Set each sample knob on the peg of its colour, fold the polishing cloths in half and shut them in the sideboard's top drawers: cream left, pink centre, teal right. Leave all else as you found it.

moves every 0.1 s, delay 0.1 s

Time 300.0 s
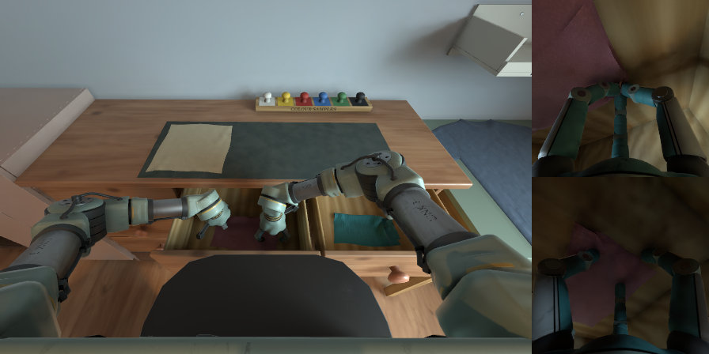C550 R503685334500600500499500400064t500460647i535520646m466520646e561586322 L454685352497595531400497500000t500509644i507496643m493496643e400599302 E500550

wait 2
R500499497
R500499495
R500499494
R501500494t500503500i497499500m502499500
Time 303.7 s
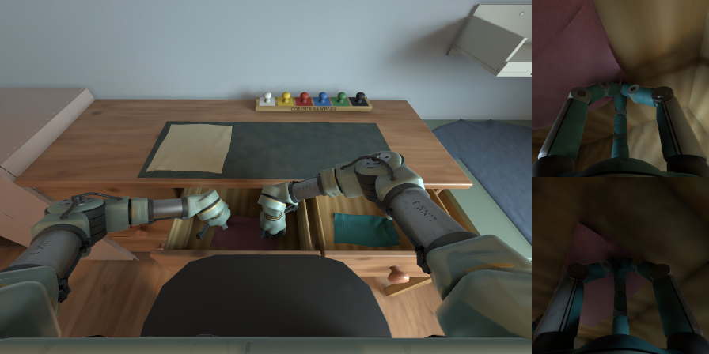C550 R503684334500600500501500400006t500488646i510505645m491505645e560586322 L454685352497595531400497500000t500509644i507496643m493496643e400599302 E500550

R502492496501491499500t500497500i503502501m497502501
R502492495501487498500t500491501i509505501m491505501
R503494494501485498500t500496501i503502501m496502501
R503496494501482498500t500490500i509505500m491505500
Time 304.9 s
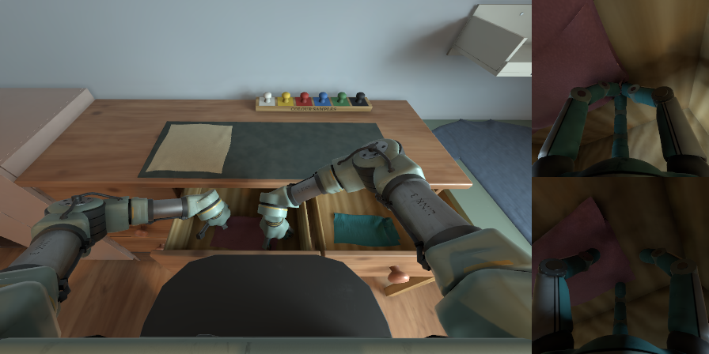C550 R506683330505600504547501412064t500459647i534520647m465520647e558580324 L454685352497595531400497500000t500509644i507496643m493496643e400599302 E500550

R501505499500498500500
hold
hold
hold
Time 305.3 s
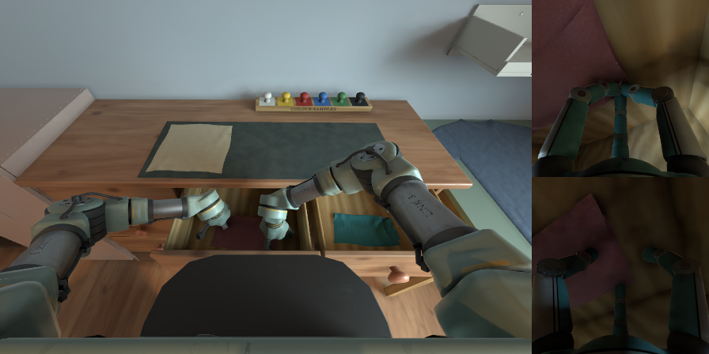C550 R506685330505600504549501413067t500458647i536521647m464521647e558581324 L454685352497595531400497500000t500509644i507496643m493496643e400599302 E500550

R501500499
R501501499
hold
R500501499
hold
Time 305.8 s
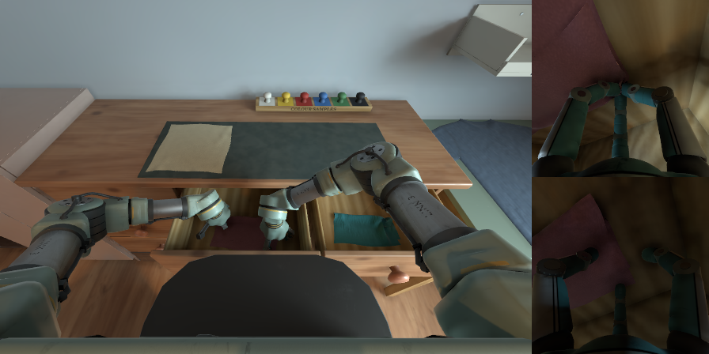C550 R506685330505600504549501413067t500458647i536521647m464521647e558582324 L454685352497595531400497500000t500509644i507496643m493496643e400599302 E500550

hold
R501500499
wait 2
R501501499499500500500
Rt500501500i499499500
R500501498t500506499i493496499m506496499
Rt500504500i497498500m503498501
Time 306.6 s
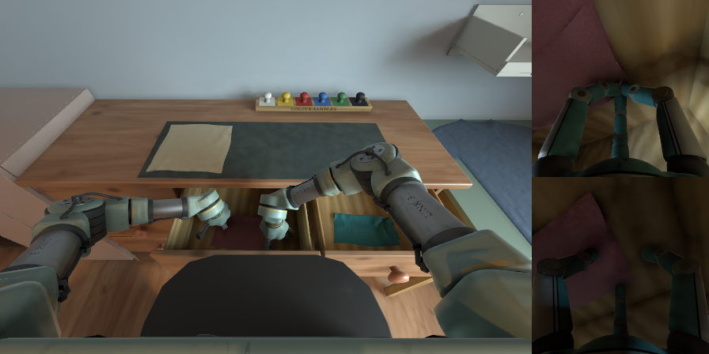C550 R506685330505600503549500413066t500459647i536520647m464521646e558582324 L454685352497595531400497500000t500509644i507496643m493496643e400599302 E500550

R500500497t500505499i494497498m506496499
R500500497t500511497i487492496m513492497
R500500496t500503500i496498500m503498500
R499499496t500509498i489494497m510494497
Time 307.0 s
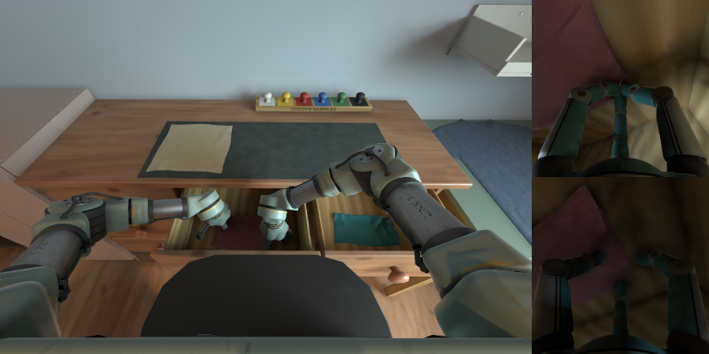C550 R506686329505600503549500413044t500469645i525514644m474515645e557583323 L454685352497595531400497500000t500509644i507496643m493496643e400599302 E500550

R499498496t500515496i483490493m517490493
R499499496
R499499496t500493503i509505504m492505504
R501499499
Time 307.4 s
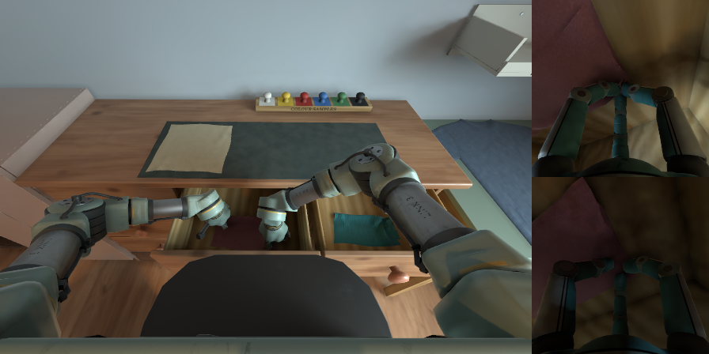C550 R505686328505600503549500413012t500482642i510506639m489506639e557583323 L454685352497595531400497500000t500509644i507496643m493496643e400599302 E500550

Ri515509506
hold
Rt500499500m496503501
Rm496503501
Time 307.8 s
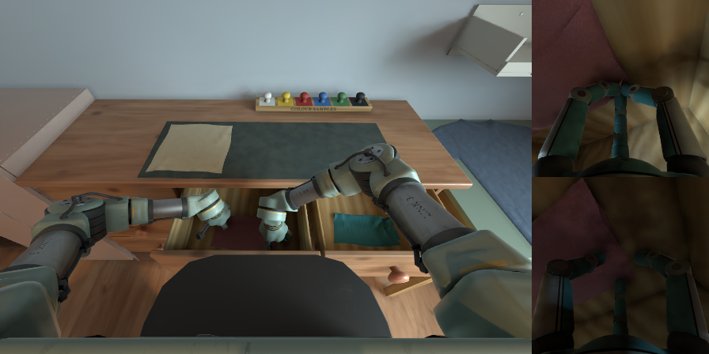C550 R505686328505600503549500413045t500468647i527515646m475514646e557583323 L454685352497595531400497500000t500509644i507496643m493496643e400599302 E500550

Rm496503501
R500498499m496502501
R500497499
R500494499m496502502
R500491499
R501488500m501500500
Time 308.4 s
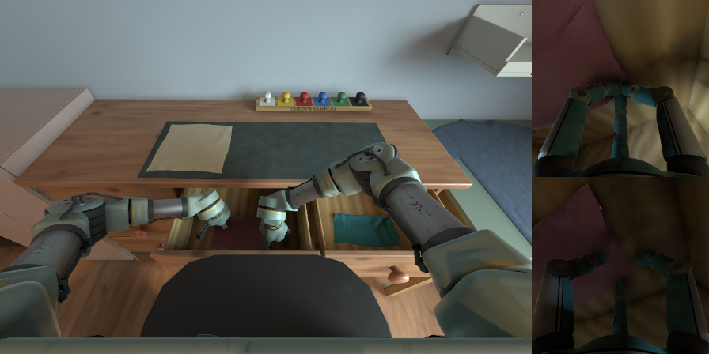C550 R505685328505600503549500413048t500468647i527516646m470517647e557582323 L454685352497595531400497500000t500509644i507496643m493496643e400599302 E500550

R501486499m502499499
R501485499
R500485499m502499499
R500489499m501499500
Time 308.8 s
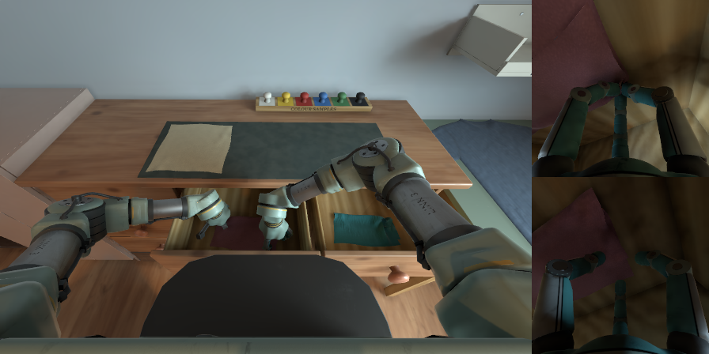C550 R505681328505600503549500413048t500468647i527516646m472516647e558580324 L454685352497595531400497500000t500509644i507496643m493496643e400599302 E500550

R500493499
hold
hold
hold
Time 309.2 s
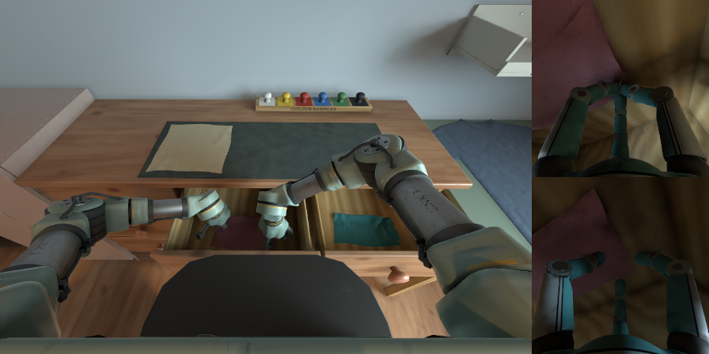C550 R505679328505600503549500413047t500468647i527516646m473516647e558578325 L454685352497595531400497500000t500509644i507496643m493496643e400599302 E500550

R500498500500502500500t500499500i501501500m499501500
R499498500500504501500t500496500i504502500m496502500
R496498502500508502500t500495500i505503500m496503500
R494499503500512502500m497502500
R491498505500517503500t500493500i506504500m494504500
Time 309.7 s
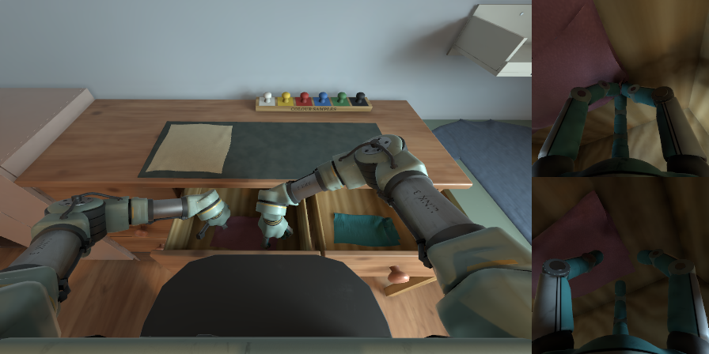C550 R504679329504600503544501410055t500464647i531518646m469518647e559578325 L454685352497595531400497500000t500509644i507496643m493496643e400599302 E500550

R489498505499520503500t500496500i503502500m496502500
R488498505499521504500t500491500i508505500m491505500
R489498506499522504500t500497500i504502500m497502500
R489498506500522504500t500490500i510505500m491505500
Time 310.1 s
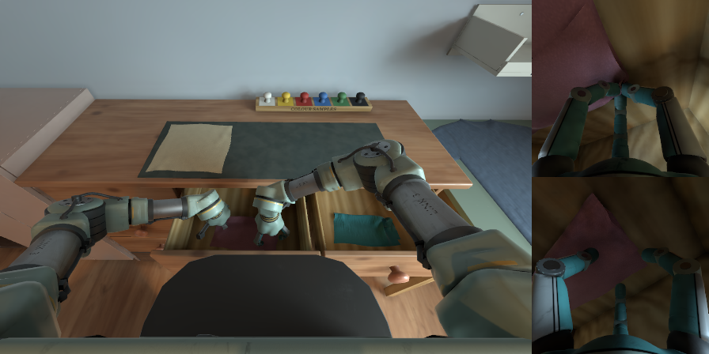C550 R500678331501600501524501403070t500457647i537522646m463522647e558580324 L454685352497595531400497500000t500509644i507496643m493496643e400599302 E500550

R489498506500522504500t500496500i503502500m497502500
R489498506500522504500t500489500i509505500m491505500
R489498506500522504500t500497500i503502500m497502500
R490499506500522504500t500490500i510505500m490505500
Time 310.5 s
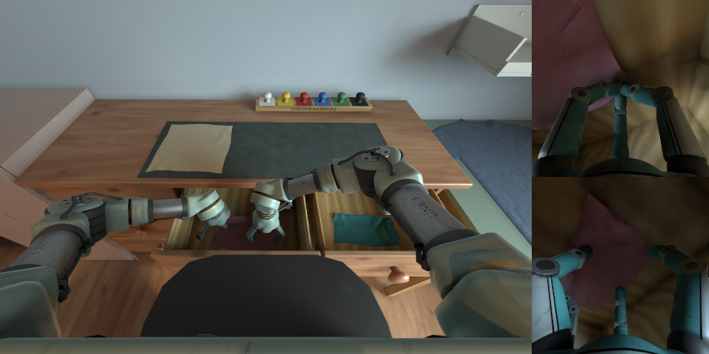C550 R496678333497600501500501400087t500448647i544526647m456526647e559583323 L454685352497595531400497500000t500509644i507496643m493496643e400599302 E500550

R491499506500522504500t500497500i504502500m496502500
R492499506499522504500t500489500i510506500m490506500
R493500505499522504500t500496500i503502500m497502500
R494500505499522504500t500489500i509505500m491505500
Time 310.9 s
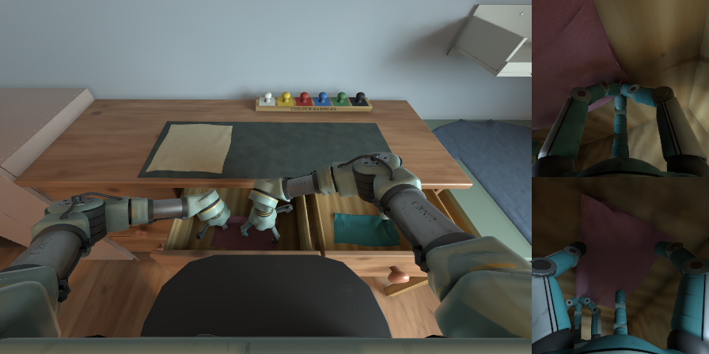C550 R493678336493600502475500403105t500439647i552530647m448530647e559587322 L454685352497595531400497500000t500509644i507496643m493496643e400599302 E500550

R494501504500521503500t500497500i502501500m498501500
R495504504500518503500t500491500i509505500m491505500
R495507504500513502500t500485499i513508499m486508499
R497510502500508502500t500488500i514508499m486508499
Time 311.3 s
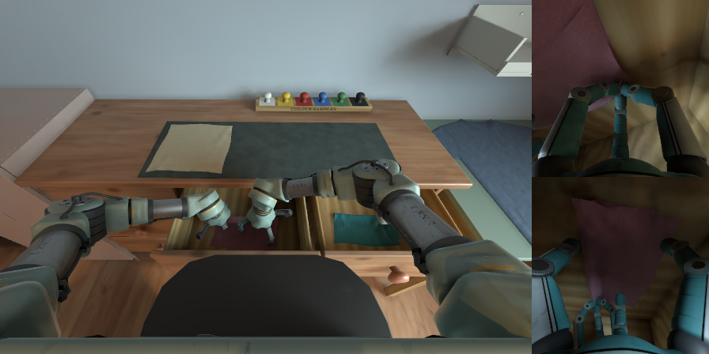C550 R491679338490599503454498411122t500430647i560534647m440534648e559590320 L454685352497595531400497500000t500509644i507496643m493496643e400599302 E500550

R498511500
R500509500t500497500i503502500
R500506499
hold
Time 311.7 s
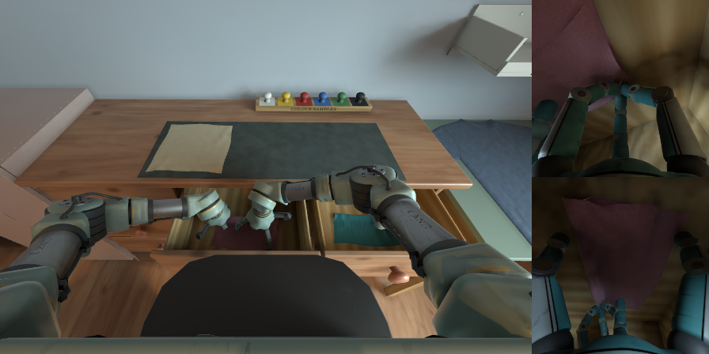C550 R490683338489599503449497414142t500419647i571541646m429541646e558593319 L454685352497595531400497500000t500509644i507496643m493496643e400599302 E500550

hold
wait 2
R501500500
R501501500
hold
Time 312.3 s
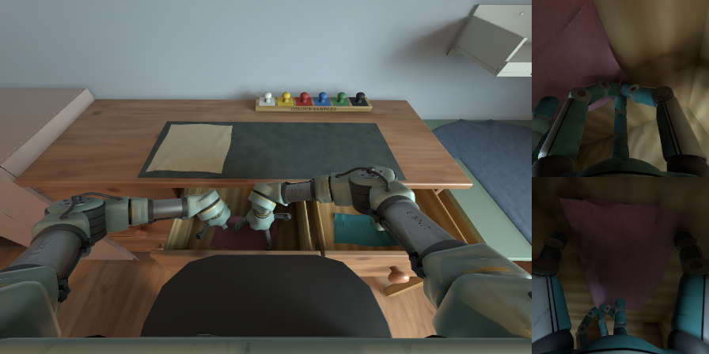C550 R490684338489599503450497414142t500418646i571541646m429541646e558594318 L454685352497595531400497500000t500509644i507496643m493496643e400599302 E500550

R501501499
R501501499
R501502499
hold
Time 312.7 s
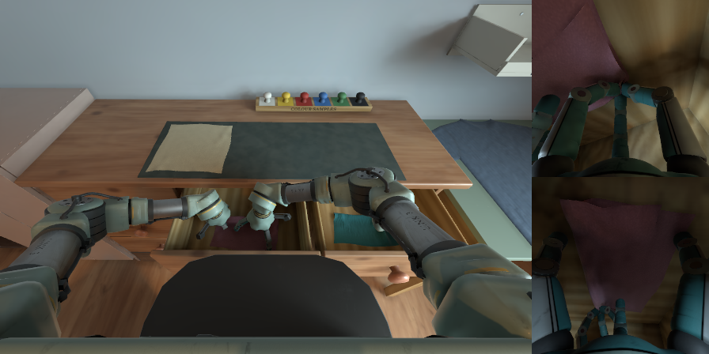C550 R490684338489599503450497414142t500418646i571541646m429541646e558595318 L454685352497595531400497500000t500509644i507496643m493496643e400599302 E500550

R501501499
hold
hold
Ri500499500
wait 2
R501500498t500503501i496497502m504498502
R502500496t500509503i488493505m512493505
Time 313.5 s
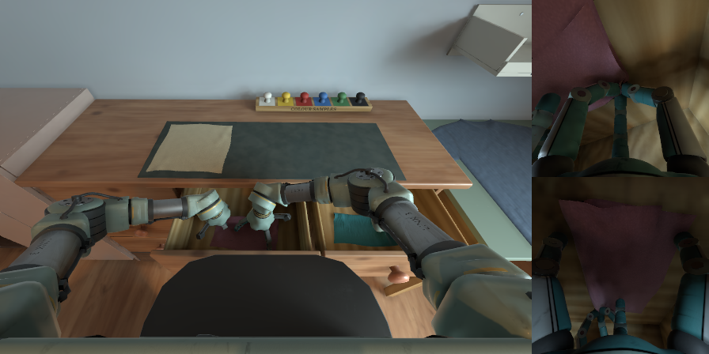C550 R490685338489599503450497414142t500418646i571542646m429541646e557595318 L454685352497595531400497500000t500509644i507496643m493496643e400599302 E500550

R502501495t500504501i497498502m503499501
R502501496t500506502i489494504m508495503
R502501496t500512503i479488505m516491503
R503501496t500514503i477487505m519489504
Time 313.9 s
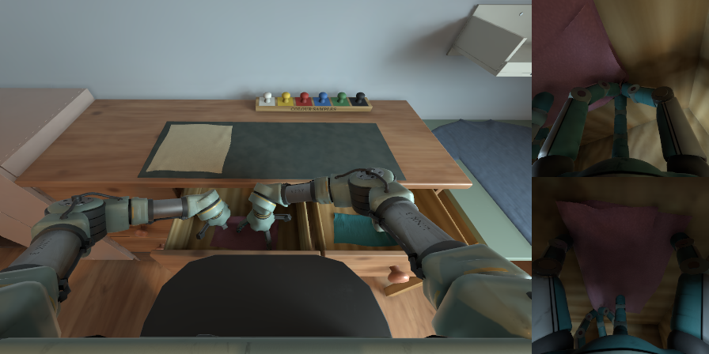C550 R490685338490599503450497414137t500425648i568539648m435537649e557595318 L454685352497595531400497500000t500509644i507496643m493496643e400599303 E500550

R503502496t500519502i467482503m526485501
R503503496t500515500i470483501m520488499
R503504497503500501500t500512498i474484499m515491497e503501499
R503504497t500511496i473483491m515491491
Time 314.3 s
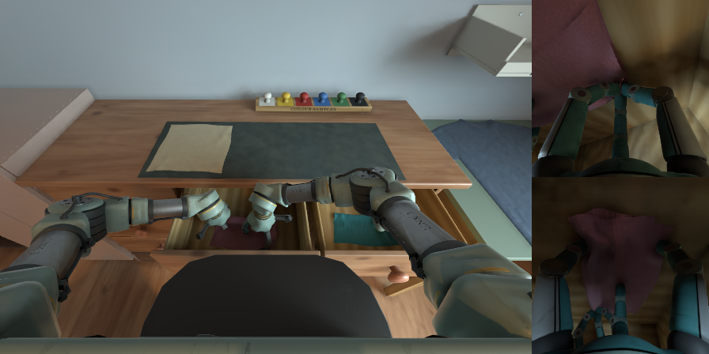C550 R491684336490600501450496414088t500445652i549530651m462522652e558594319 L453685352497595531400497500000t500509644i507496643m493496643e400599303 E500550

R503504498t500512494i484489493m506497493
R502502496t500515495i490493495m504498495
Rt500515497i495497499m503499499
R501498497t500508499i499499500m501500500
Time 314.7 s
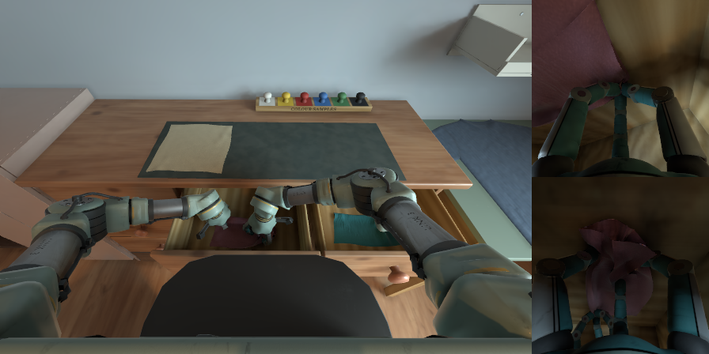C550 R492686335490599503450498414050t500461646i526515644m474515645e559595318 L454686352497595531400497500000t500509644i507496643m493496643e400599302 E500550

Rt500503500i500500501m500500501
Rt500501501
Rt500500501i502501501m498501501
Ri501501501
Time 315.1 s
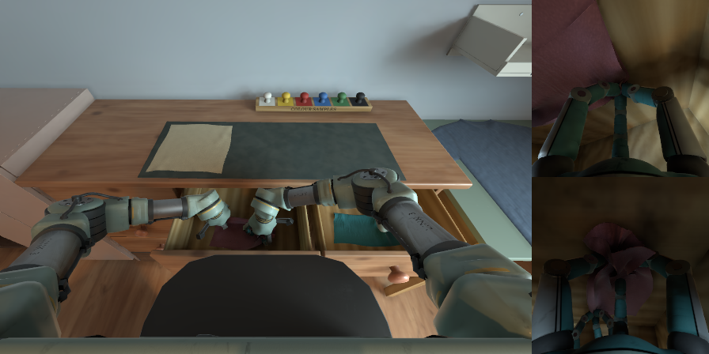C550 R492686335489599504450498414043t500469645i524514645m475515645e560595318 L454686352497595531400497500000t500509644i507496643m493496643e400599302 E500550

hold
Ri501500501
Ri501500501m499500501
R501498499
Rt500497501i504502501m497501501
R501498499t500492501i508505501m493504501
R501497499t500490500i510506500m491505500
Rt500494500m494504500
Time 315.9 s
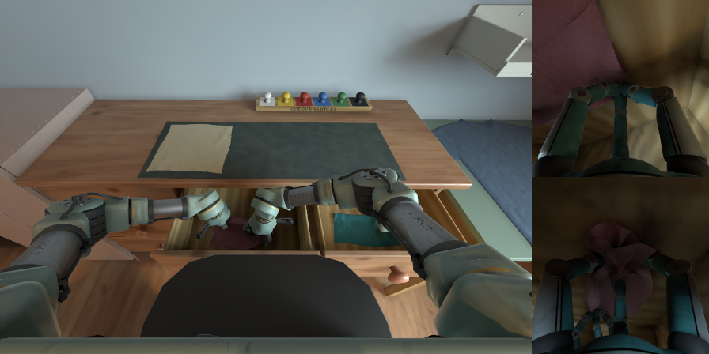C550 R492685335489599504450498414050t500466647i528516646m471517647e560594318 L454686352497595531400497500000t500509644i507496643m493496643e400599302 E500550

R500497499t500491500i513507500m491505500
R500495499t500494500i507504500m495503500
R500492499t500491500i508504500m492505500
R500489499i504502500
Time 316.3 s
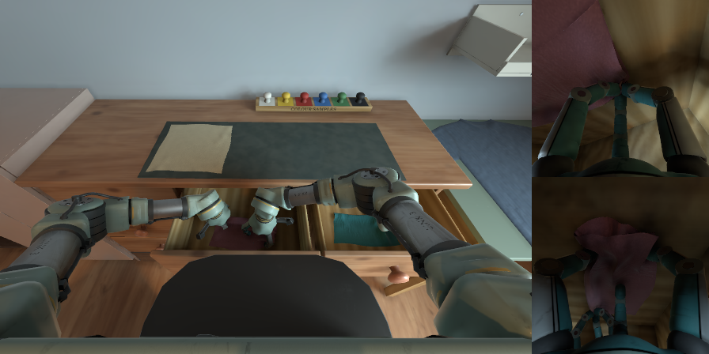C550 R492685335489599504450498414074t500455647i540523647m462522647e560594318 L454686352497595531400497500000t500509644i507496643m493496643e400599302 E500550

R501487499t500494500i505503500m494504500
R501485498i503502500
R501483497
R501481497t500499500
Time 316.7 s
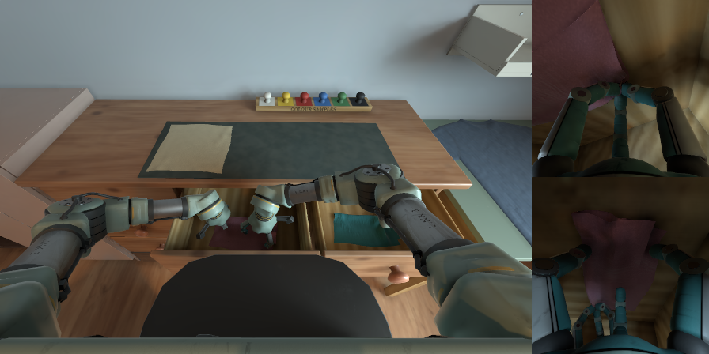C550 R492681335489599504450498414088t500448646i545526646m455526647e561592319 L454686352497595531400497500000t500509644i507496643m493496643e400599302 E500550

R501480496
R501482496
R500484496
R500489497
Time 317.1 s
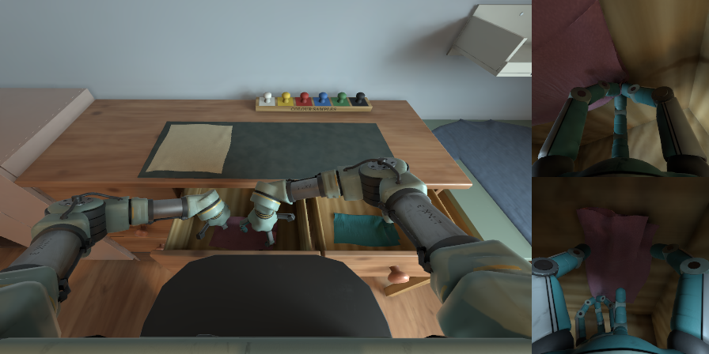C550 R492676334489599504450498414089t500447646i546526646m455527647e562589320 L454686352497595531400497500000t500509644i507496643m493496643e400599302 E500550

hold
hold
hold
R501498499
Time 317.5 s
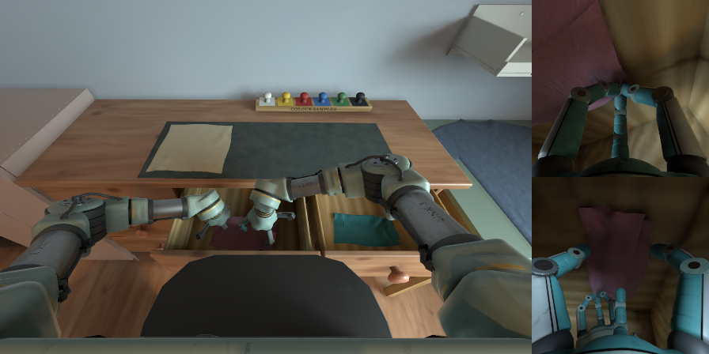C550 R492673333489599504450498414089t500447646i546526646m455527647e563587321 L454686352497595531400497500000t500509644i507496643m493496643e400599302 E500550

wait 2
R501497499 L501497499t500490495i487507492m513507492
R500494499 L501496499t500502500i499500499m501500499
R500490498 L500495499t500512502i511493503m489493503
R500486497 L500494499t500510503i509494504m491494504
R501482496 L500491499499500500500t500519503i516490503m484490503
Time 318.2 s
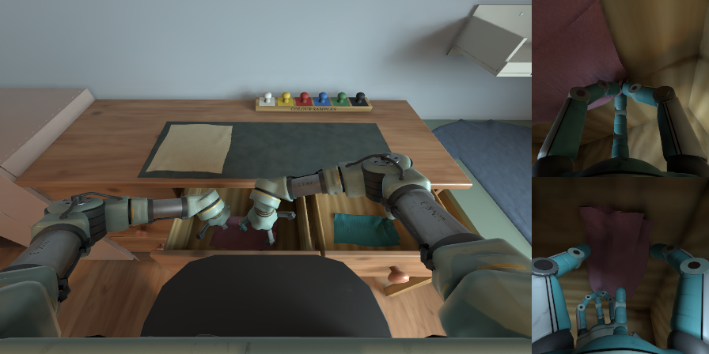C550 R492672333489599504450498414089t500447646i546526646m455527647e563586321 L454685352497595531400497500006t500512644i509495644m491495644e400599302 E500550

R501479496 L501489498498500500500t500512501i511494501m489494501
R502480496500502499500 L501489497498500500500t500507500i507496500m493496500
R504482497500504499500 L501489494497500500500
R507479496499507497500 L501486489496501499500t500501500i502499500m498499500
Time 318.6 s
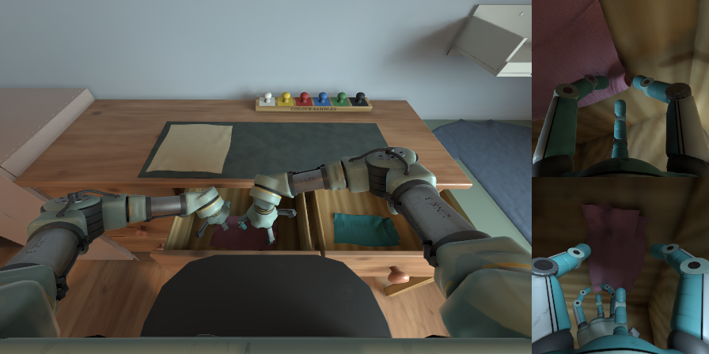C550 R492666332489599504449498414089t500447646i546526646m455527647e564583323 L453682351497595530400497500039t500529647i523486647m477486646e399597303 E500550

R510473495498510496500 L501481484494501498500i502499500m498499500
R513464495497514495500 L501475480493501498500
R515459494496517494500 L500470477492501498500t500502500i502499500m498499500
R517455495497519494500 L500467475492501498500
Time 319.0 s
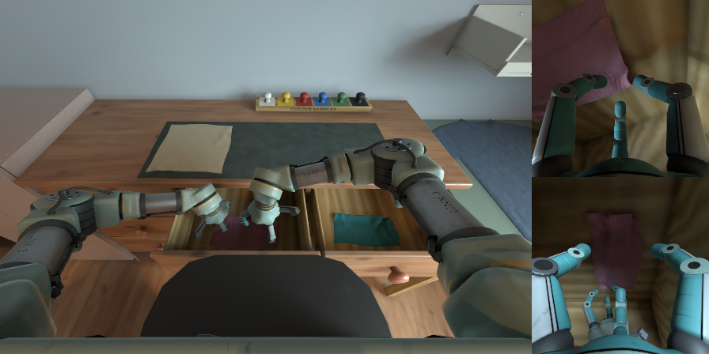C550 R495658331493600503441499419089t500447646i546527646m454527647e566578324 L454677347499597524400499500043t500529647i525485647m475485647e396594303 E500550

R519454495497519495500t500499500m499500500 L499466475492500499500t500502500i502499500m498499500
R520453496498520497500e517469503 L500466476492500500500e490478505
R521453497499520499500 L499466477492500500500t500502500i502499500m498499500e492477506
R520455498500519500500 L499468479492500500500t500501500
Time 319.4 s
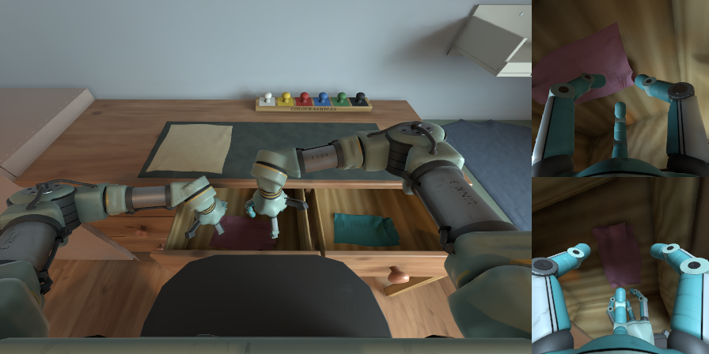C550 R500644330499600501425500434090t500447647i546527646m454527647e570568325 L453667339501599516400501501047t500532647i527484647m473484647e392588303 E500550

R518459498500517500500i501500500 L499470481493500500500
R514468498500513500500 L499477485494500500500
R510478499499509500500 L500483490
R506487499 L500491494
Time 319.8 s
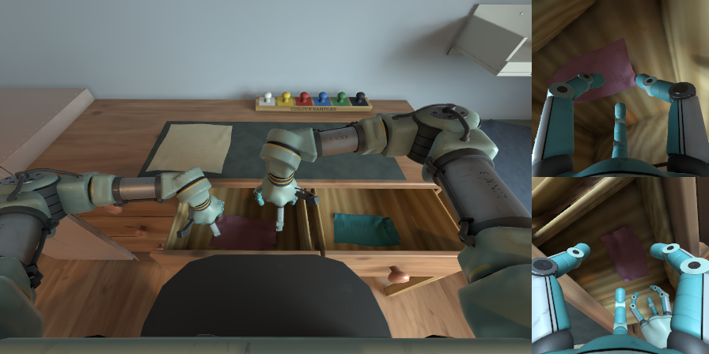C550 R506631330499600501413500450091t500447647i546526646m454527647e576560325 L453658333501600508400501501050t500533647i529484647m471484647e389581304 E500550

hold
hold
hold
hold
